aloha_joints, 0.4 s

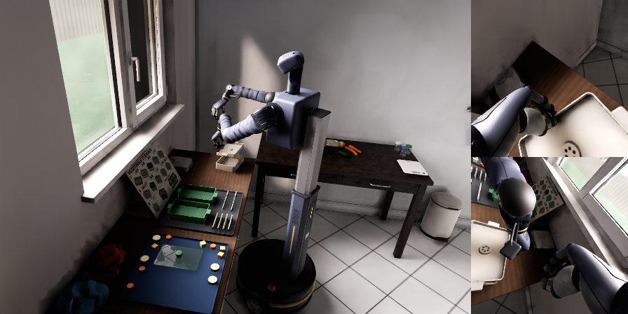R joints 72 23 -58 44 94 -77 -64, 681 -166 289, 0 0 -100, 22 98 0, 14, tips 15 32 125, 21 61 125, 4 61 126, -12 62 122, -28 63 109. L joints 52 -10 -56 49 23 -83 65, 580 -72 126, -35 -11 -93, -89 -27 37, 0, tips 16 -40 124, 24 -54 125, 6 -54 126, -9 -40 59, -20 -38 54. Torso joints 853. Base. Camera -734 1555 1119, 53 -72 -45, -79 -61 5
[0.904, -0.166, -0.984, 0.861, 0.399, -1.448, 1.135, 0.00, 0.016, -0.040, 0.124, 0.024, -0.054, 0.125, 0.006, -0.054, 0.126, -0.009, -0.040, 0.059, -0.020, -0.038, 0.054, 1.258, 0.396, -1.006, 0.770, 1.632, -1.351, -1.120, 0.14, 0.015, 0.032, 0.125, 0.021, 0.061, 0.125, 0.004, 0.061, 0.126, -0.012, 0.062, 0.122, -0.028, 0.063, 0.109, 0.853, 0.000, 0.000, 0.000]

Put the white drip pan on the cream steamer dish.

[0.942, -0.174, -1.141, 0.752, 0.524, -1.329, 1.179, 0.00, 0.019, -0.070, 0.110, 0.021, -0.041, 0.119, 0.005, -0.042, 0.120, -0.009, -0.040, 0.059, -0.019, -0.038, 0.054, 1.258, 0.398, -1.007, 0.776, 1.632, -1.351, -1.116, 0.14, 0.015, 0.033, 0.124, 0.021, 0.061, 0.125, 0.004, 0.061, 0.126, -0.012, 0.061, 0.122, -0.028, 0.063, 0.109, 0.853, 0.000, 0.000, 0.000]
